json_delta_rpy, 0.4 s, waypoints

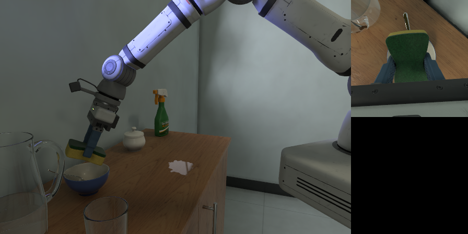R 412 621 124, 0 43 -90, 100 0 0, 48. Camera -269 675 358, 89 -41 -22, -42 -91 0

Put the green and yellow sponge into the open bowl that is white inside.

{"arm": {"position": {"x": -0.2, "y": -0.6, "z": -52.0}, "grip": 0.42}}
